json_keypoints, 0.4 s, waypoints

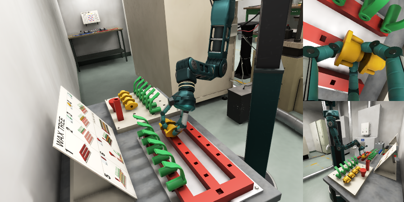R 201 433 918, 35 31 -88, 70 -72 2, 34, tips 0 -28 152, 21 12 151, -21 12 151. Base. Camera -58 1035 1369, 43 -78 -44, -90 -43 -13
{"arm": {"points": [159.3, 396.3, 1024.6, 182.2, 453.0, 917.8, 220.1, 413.8, 919.1], "thumb": [0.0, -27.5, 151.9], "index": [21.1, 12.2, 151.4], "middle": [-21.4, 12.4, 151.4]}, "base": [0.0, 0.0, 0.000]}

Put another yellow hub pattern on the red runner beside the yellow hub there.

{"arm": {"points": [159.3, 396.3, 1020.5, 187.6, 447.5, 913.9, 214.7, 419.5, 914.8], "thumb": [1.0, -4.5, 142.3], "index": [3.1, -4.8, 139.8], "middle": [-7.8, 0.8, 144.1]}, "base": [-0.2, 0.0, 0.000]}
